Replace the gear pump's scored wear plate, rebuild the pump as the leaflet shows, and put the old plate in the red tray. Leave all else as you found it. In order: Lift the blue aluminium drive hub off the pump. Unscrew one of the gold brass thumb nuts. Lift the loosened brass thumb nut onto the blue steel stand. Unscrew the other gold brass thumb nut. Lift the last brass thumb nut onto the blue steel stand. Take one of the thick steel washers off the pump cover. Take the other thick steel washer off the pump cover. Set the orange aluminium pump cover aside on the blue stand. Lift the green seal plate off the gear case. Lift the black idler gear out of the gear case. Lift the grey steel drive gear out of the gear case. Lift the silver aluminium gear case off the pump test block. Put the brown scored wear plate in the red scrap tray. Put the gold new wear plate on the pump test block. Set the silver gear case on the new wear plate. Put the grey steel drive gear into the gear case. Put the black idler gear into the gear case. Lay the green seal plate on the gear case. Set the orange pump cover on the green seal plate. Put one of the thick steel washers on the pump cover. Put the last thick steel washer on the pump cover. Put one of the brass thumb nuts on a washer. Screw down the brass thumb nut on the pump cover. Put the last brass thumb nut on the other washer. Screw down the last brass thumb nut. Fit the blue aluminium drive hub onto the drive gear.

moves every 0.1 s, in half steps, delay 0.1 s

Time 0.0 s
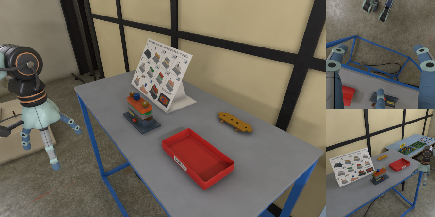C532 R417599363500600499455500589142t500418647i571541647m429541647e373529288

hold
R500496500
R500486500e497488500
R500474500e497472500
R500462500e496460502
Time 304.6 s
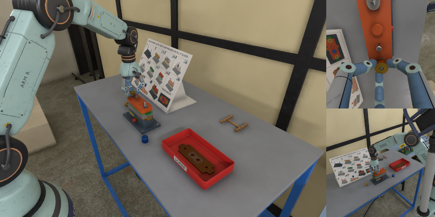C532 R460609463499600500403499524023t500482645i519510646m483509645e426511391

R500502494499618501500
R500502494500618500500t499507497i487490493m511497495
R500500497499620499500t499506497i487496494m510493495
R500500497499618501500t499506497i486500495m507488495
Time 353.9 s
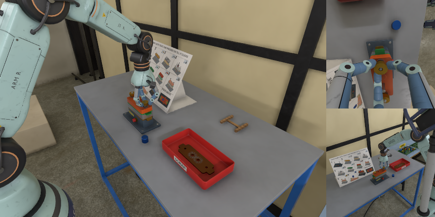C532 R476610439500600498400499494023t500481645i513514645m480502645e431505379

R501500496500496500500t500506497i496486496m518505495
Rt500507497i496484495m519506494
Rm519507494
R500500497500508500500t499506497i496483495
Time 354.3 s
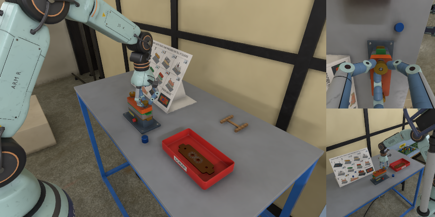C532 R476610439500600498400499492023t500481645i514514645m480503645e431505379

R501500496500548500500t499506497i496482494m519507494
R501500496500590500500t499506497
R500500494499612499500t499506497i494484494
R500500494499618499500
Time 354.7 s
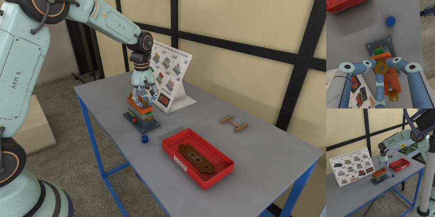C532 R476610439499600499407500535023t500481645i519509646m484509645e431505379

R500500494499618499500t499507497i489491494m514499494
R500500494501616499500t499506498i488496495m512495494
R500500497501618499500i487500496m509490495
R499500499500618500500i486502496m508486495
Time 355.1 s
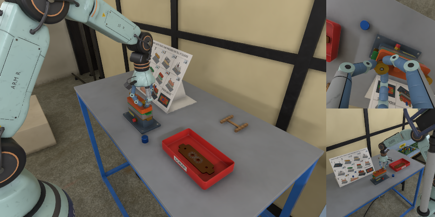C532 R476610439500600499477501597023t500483644i520502645m488517645e430504379

R500500500500618500500i485503495m508485494
R501500499500616500500i485503495m508486494
R501500499500616500500i484503495m509486494
R503502497499616499500i485503495m509487494
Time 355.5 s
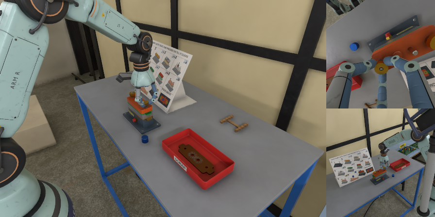C532 R475610439499600499560501580022t500482645i519505645m485513646e430504379

R503502497499616499500
R503502497501616499500i484504495m510487493
R504502496501616499500
R504502496499616499500
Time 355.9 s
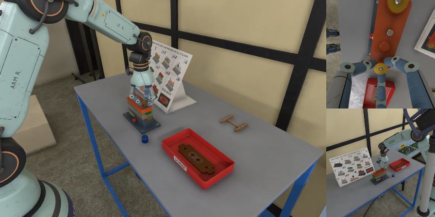C532 R475610439500600499600500506022t500481645i518506645m484511646e430504379

R503502494499614499500
R503502494500616500500i485504495m511489493
R501502493501616499500
R500502494499618499500
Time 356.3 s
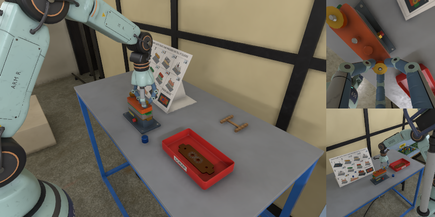C532 R476610439500600499569499428023t500480646i517508645m482509646e430504379

R500502494499616499500
R498502496500616500500
R498502496500616500500i489500496
R500502497499606499500t500507497i495497498m509493495
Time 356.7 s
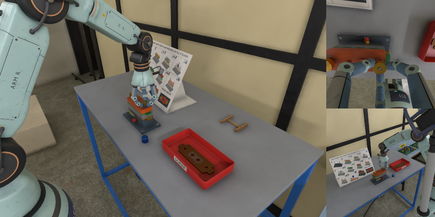C532 R476610439500600499490499401023t500479646i511514644m483509646e430504379

R501502499499566499500t500503499i500498500m503498499
Rt500499500i504499501m499500500
R501502499500504500500t500497500i505500500m497501500
Rt500496500i506501500m496502500
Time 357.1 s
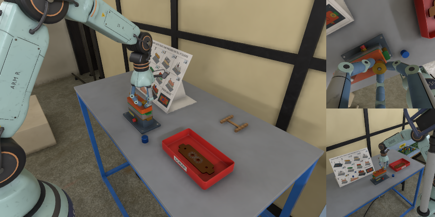C532 R476610438500600498461499408026t500477646i514513645m481510646e430504379

hold
Rt500499500i503502501m497502500
Rt500499500i504500501m498502500
Ri505499501
Ri505499501
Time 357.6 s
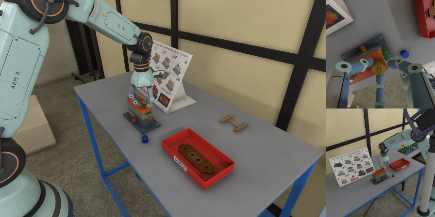C532 R476610438500600498461498408034t500474646i519515645m477512646e430504379

Rt500499500m499501500
Rt500499501i502500501
hold
R500500500500492500500
R500500500500450500500
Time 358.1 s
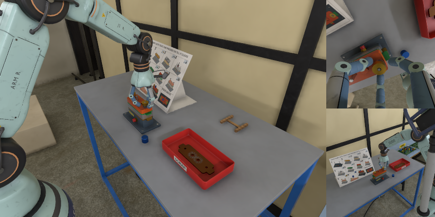C532 R476610438500600498462498408038t500473647i523514647m476513646e430504379

R500500500500406500500
R500500500499386501500
R500498500499380501500
R500500500501380501500
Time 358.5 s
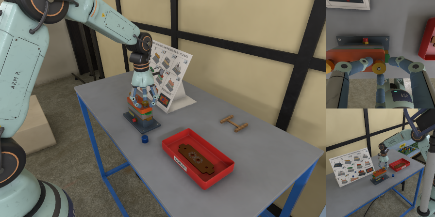C532 R476610438500600498529498404038t500473647i523514647m476513646e430504379

R500500500501382501500
R500500500499380501500
R501498501499378501500
R500500500500380503500
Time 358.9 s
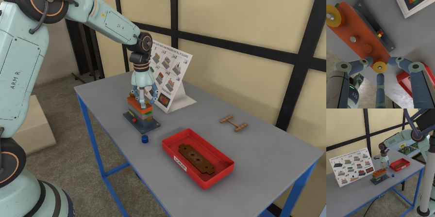C532 R476610438500600498593499463038t500473647i523514647m476513646e430504379

R500500500501380501500
R500500500500380500500
R500500500500380500500
R500500500499378501500
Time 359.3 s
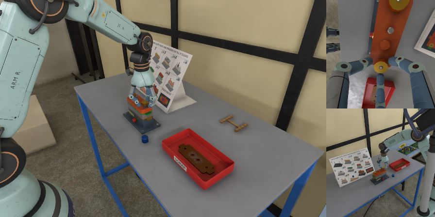C532 R476610439500600499587501549038t500473647i523514647m476513646e430504378

R500500500499380501500
R500500500499382501500
R500500500499380501500
R500498500501380501500
